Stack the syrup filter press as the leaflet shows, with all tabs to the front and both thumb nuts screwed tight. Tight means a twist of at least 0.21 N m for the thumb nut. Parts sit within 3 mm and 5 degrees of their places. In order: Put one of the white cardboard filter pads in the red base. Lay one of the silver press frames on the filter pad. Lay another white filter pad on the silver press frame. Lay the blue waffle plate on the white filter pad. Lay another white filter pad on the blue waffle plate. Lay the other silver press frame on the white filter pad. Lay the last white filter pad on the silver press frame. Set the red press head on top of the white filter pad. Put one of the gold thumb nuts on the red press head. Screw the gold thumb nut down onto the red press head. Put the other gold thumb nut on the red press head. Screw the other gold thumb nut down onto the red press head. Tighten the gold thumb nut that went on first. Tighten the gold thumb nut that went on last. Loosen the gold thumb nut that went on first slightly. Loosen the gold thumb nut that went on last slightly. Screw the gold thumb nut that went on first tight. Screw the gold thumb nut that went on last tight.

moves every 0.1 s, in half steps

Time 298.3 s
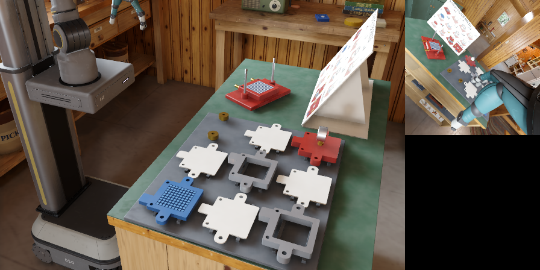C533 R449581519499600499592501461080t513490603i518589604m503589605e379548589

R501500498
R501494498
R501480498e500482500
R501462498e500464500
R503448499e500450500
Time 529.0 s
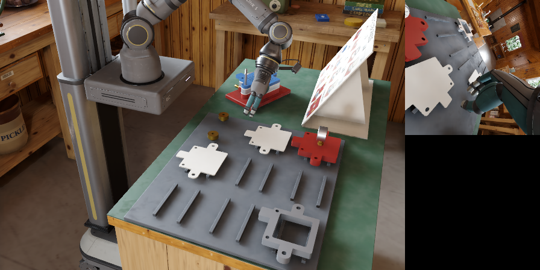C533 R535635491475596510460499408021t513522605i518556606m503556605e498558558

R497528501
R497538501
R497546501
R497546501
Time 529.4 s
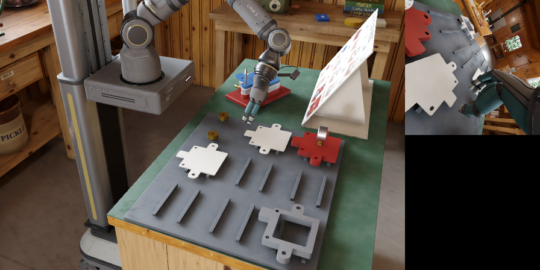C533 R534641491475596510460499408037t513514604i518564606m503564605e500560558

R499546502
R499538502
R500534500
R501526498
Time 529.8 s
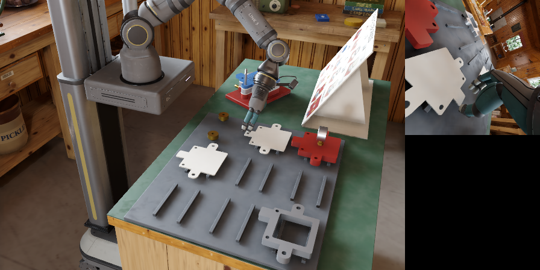C533 R534649492475596510460499408038t513514604i518564606m503564605e502563558

R501522498
R501518498
R501516498
hold
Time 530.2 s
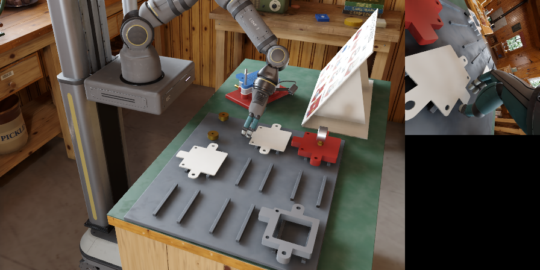C533 R534652492475596510460499408038t513514604i518564606m503564605e504565558

hold
hold
R498500499
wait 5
R500500500
hold
hold
R503502499
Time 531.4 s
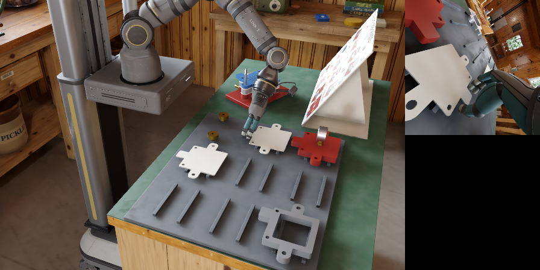C533 R534653492475596510460499408038t513514604i518564606m503564605e504565558

R503504499
R503504499
hold
hold
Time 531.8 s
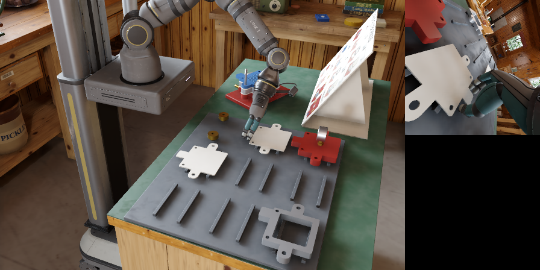C533 R535654492475596510460499408038t513514604i518564606m503564605e504566558

hold
R501502498t500506500i500493500m500495500
R502502496
R502502496i500493500m500495500
Rt500504500i500493499m500495500
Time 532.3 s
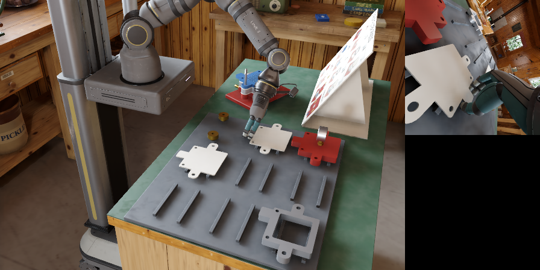C533 R535654491475596510460499408027t513519604i518558606m503559605e504566557

Rt500501500i500493499m500495500
Rt500499500i500498499m500495500
hold
Rt500506499i500497499m500500499
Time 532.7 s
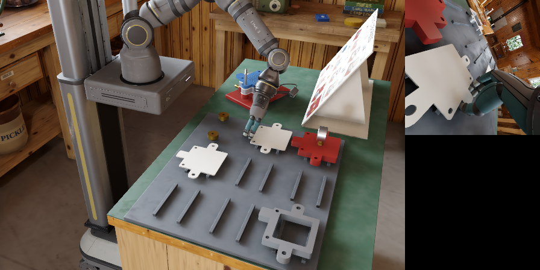C533 R535654491475596510460499408026t513517605i518556605m503555606e505567557

Rt501510498i500495499m500500499
hold
Rm500498499
Rt500507499
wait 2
Rt501511498i499492498m501497499
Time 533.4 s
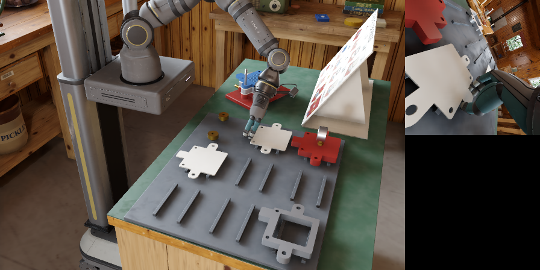C533 R535654491475596510460499408024t513519604i518555605m503556605e505567557

Rt501513497i499491498m501496499
R499498497
Rm500496499
hold
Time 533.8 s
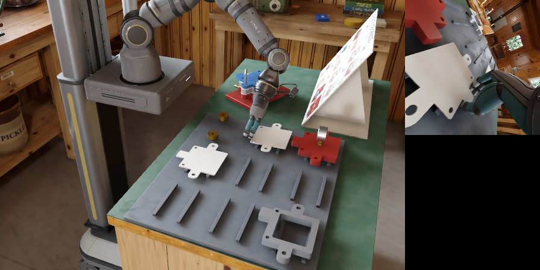C533 R535654491475596510460499408023t513520604i518555606m504556605e504566557

R498498499
hold
R498498499
R498496499
R498494499
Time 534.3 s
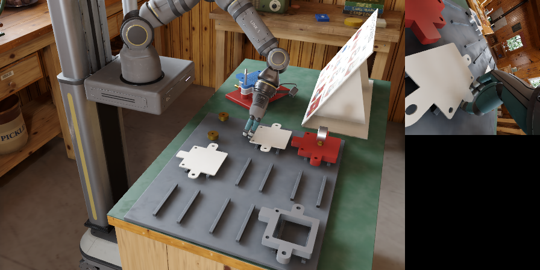C533 R535654491475596510460499408023t513520604i518555606m504556605e504566557

R498490499
R496488500
R495484502
R495484502
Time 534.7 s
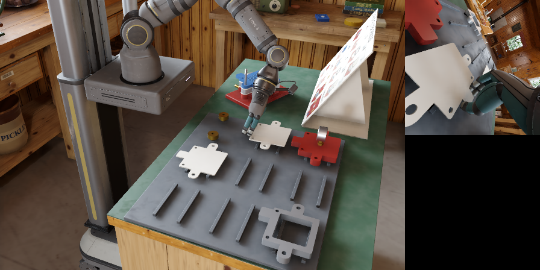C533 R534652492475596510460499408023t513520604i518555606m504556605e503565558

R495484502
R497484503
R497488501
R497492501
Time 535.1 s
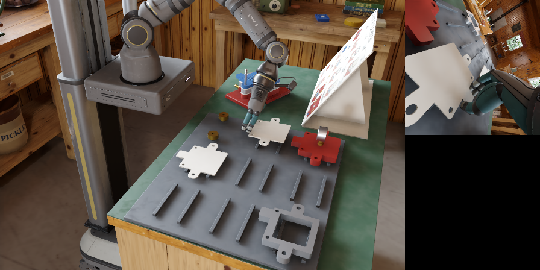C533 R533649492475596510460499408023t513520604i518555606m504556605e502563558

hold
hold
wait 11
R500494500500502500500
R501486503
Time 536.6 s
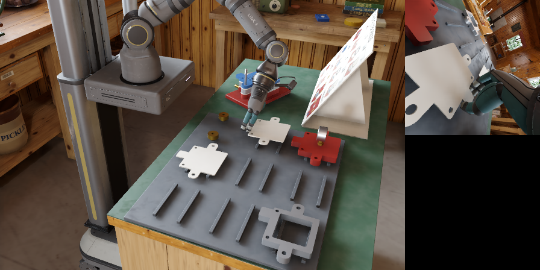C533 R533649492475596510460499408023t513520604i518555606m504556605e502563558

R500478504
R501472507501502498500
R500464509
R501454513501504498500
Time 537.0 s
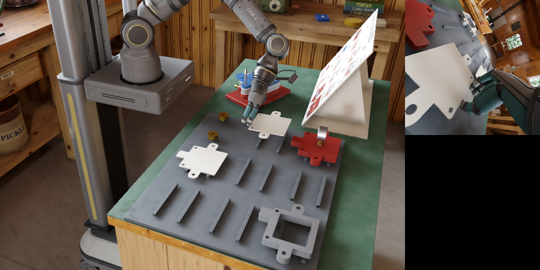C533 R534645493476596510459499409023t513520604i518555606m504556605e500560559

R499448517501504498500
R498444525503504499500
R494444533503506499500t502512497
R491446540503508499500
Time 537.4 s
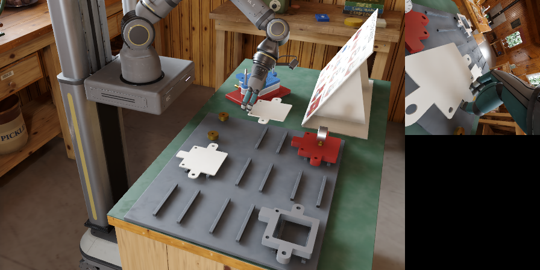C533 R533635498477597512457501410023t513520604i518555606m504556605e496555561

R490454548501510498500
R489464554501510498500
R488472558500510500500
R484478561502510501500
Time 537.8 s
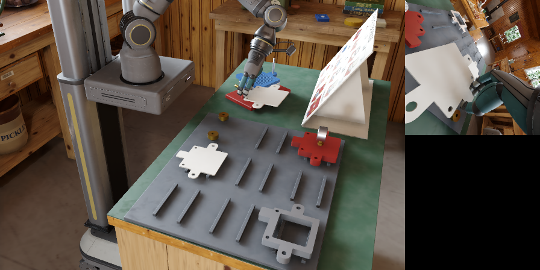C533 R531628508479597513451501413023t514520604i518555606m504556605e490550564

R483484563502512501500
R484488565502512501500
R484490567502512501500
R484492567502512501500
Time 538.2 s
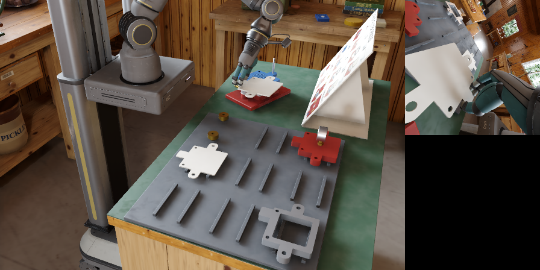C533 R529626520480597515445502416023t514520604i518555606m504556605e486547567

R481490568502512501500
R479490567502512501500
R479490567500512500500
R480494565500512500500
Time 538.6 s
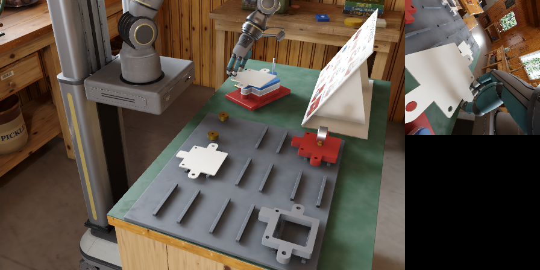C533 R525624532481597517440502420023t514520604i518555606m504556605e481545570

R481494564502510501500
R482492562502510501500
R482488562502512501500
R483488563500512500500
